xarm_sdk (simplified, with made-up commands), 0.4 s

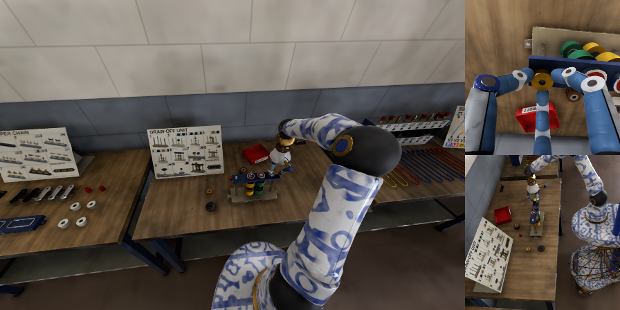R 508 -107 1042, 0 0 -100, 39 92 0, 24, tips 0 -21 146, 16 11 147, -16 10 146. Base. Camera 23 145 1622, 73 -6 -68, -8 -100 0
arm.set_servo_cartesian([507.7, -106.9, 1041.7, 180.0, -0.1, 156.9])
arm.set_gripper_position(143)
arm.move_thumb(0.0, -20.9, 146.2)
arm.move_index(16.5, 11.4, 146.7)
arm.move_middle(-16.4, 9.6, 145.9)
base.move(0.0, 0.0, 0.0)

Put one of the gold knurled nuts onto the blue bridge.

arm.set_servo_cartesian([507.8, -107.1, 1041.5, 179.9, -0.1, 106.1])
arm.set_gripper_position(53)
arm.move_thumb(0.0, -8.4, 140.8)
arm.move_index(-0.6, -0.9, 137.0)
arm.move_middle(-2.3, 0.7, 138.2)
